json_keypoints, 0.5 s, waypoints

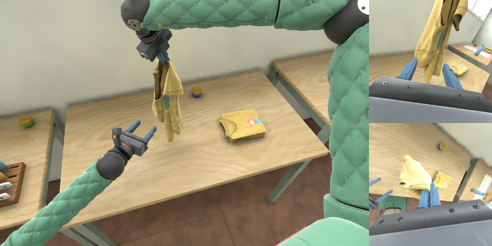R 783 -1 1292, 25 -34 -91, 53 -74 42, 3. L 686 113 1076, 75 -65 -14, -66 -75 0, 63. Base. Camera 139 112 1725, 62 -18 -77, -27 -96 0
{"right": {"points": [753.0, 39.8, 1400.9, 777.0, 7.1, 1287.4, 788.9, -9.6, 1297.0]}, "left": {"points": [596.9, 191.4, 1092.6, 659.1, 82.0, 1076.0, 713.5, 144.2, 1075.8]}, "base": [0.0, 0.0, 0.000]}

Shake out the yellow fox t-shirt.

{"right": {"points": [753.5, 39.3, 1400.8, 778.1, 5.6, 1287.9, 788.6, -9.1, 1296.3]}, "left": {"points": [633.9, 134.4, 1083.8, 716.6, 41.1, 1071.5, 754.3, 102.1, 1071.7]}, "base": [0.2, 0.0, 0.000]}
